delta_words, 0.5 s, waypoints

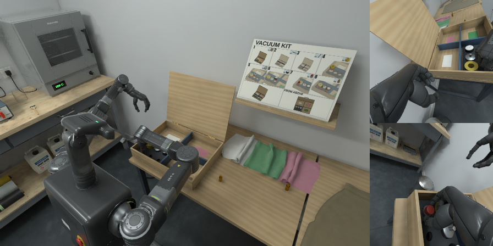R -303 853 886, 0 100 0, -33 0 94, 19, tips 15 23 124, 15 71 125, 7 43 74, -10 40 66, -22 40 59. L -325 726 1121, -1 98 -18, -100 -1 1, 31, tips 15 -23 124, 21 -70 125, 4 -70 125, -12 -70 121, -27 -72 109. Base. Camera 903, -3 60 80, 100 6 0

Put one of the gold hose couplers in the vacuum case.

R right 1 up 8 near 1 close 1t500500500i500500500m500499500r500499500l501499501 L right 0 tipaway 0 open 1t500501500i500500500r500500500l500500500
